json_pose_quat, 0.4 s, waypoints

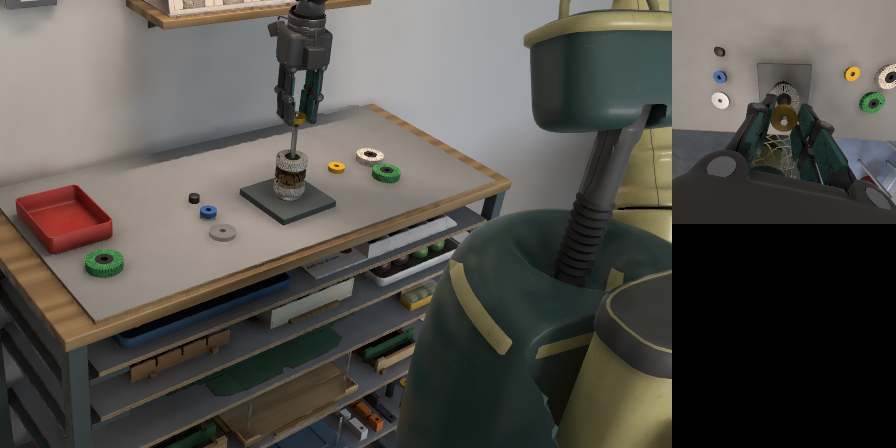R 671 64 195, 0 0 -100, 0 -100 0, 30. Camera -475 659 756, 73 -45 -52, -46 -88 12
{"arm": {"position": [0.671, 0.064, 0.195], "rotation": [0.000, 1.000, -0.001, 0.000], "gripper": 0.030}}

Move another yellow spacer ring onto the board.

{"arm": {"position": [0.676, 0.051, 0.235], "rotation": [0.001, 1.000, 0.002, -0.001], "gripper": 0.025}}
